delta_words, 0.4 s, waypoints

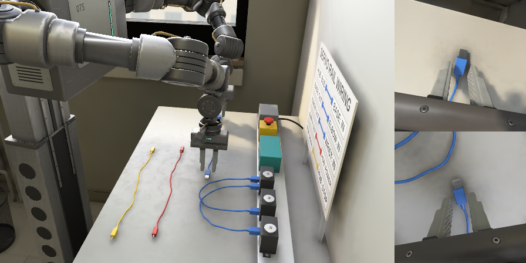R 43 653 919, -2 99 -14, -99 0 15, 25. L 97 653 1299, 2 99 14, 99 0 -14, 25. Base. Camera 681, 1 50 87, 100 -1 0

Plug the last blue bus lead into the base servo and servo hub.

R down 14 tipaway 0 L down 13 away 1 tipaway 0 B500500500
